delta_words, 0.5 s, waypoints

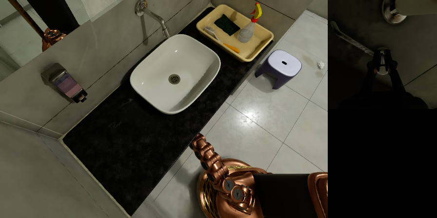R -118 1076 551, -72 -4 70, 42 78 47, 9. Camera 1657, 0 93 37, 100 0 0

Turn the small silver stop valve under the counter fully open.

R left 5 up 6 near 7 tipaway 16 tipright 14 close 9
